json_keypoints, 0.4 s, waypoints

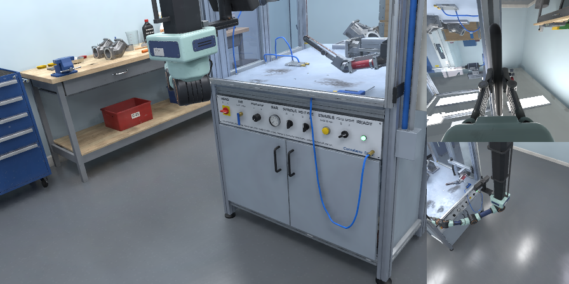R 561 581 1159, 98 16 -9, -17 99 0, 15. Base. Camera -841 -997 1437, 62 68 -38, 70 -70 -12
{"arm": {"points": [442.8, 561.1, 1169.2, 563.5, 563.8, 1158.5, 557.8, 598.0, 1158.5]}, "base": [0.0, 0.0, 0.000]}

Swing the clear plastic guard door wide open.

{"arm": {"points": [442.8, 562.3, 1169.9, 562.5, 570.8, 1158.7, 559.1, 591.7, 1158.7]}, "base": [-5.5, 0.0, -0.001]}
